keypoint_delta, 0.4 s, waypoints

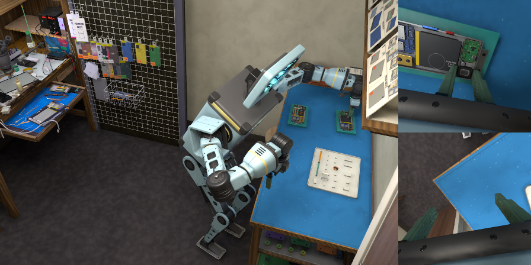R 338 1273 1188, 0 100 0, 61 0 79, 110. L 914 1439 1881, 0 100 1, 23 -1 97, 30. Base. Camera 2329, 0 65 76, 100 0 0

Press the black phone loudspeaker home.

R500500500 L500498500496499481505499520 B500500500
